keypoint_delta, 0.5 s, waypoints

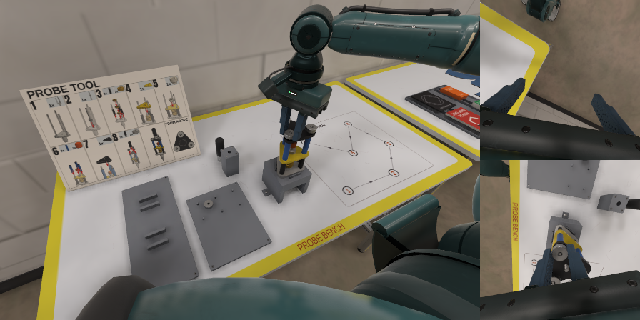R 116 320 403, 0 100 0, -74 0 67, 24. L -433 390 -14, 0 100 0, -74 1 -68, 110. Base. Head -26 46. Camera 1358, 0 72 70, 100 0 0

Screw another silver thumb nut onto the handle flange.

R501500500477499512522499488 L500499500499500501501501499 B500500500 E499500
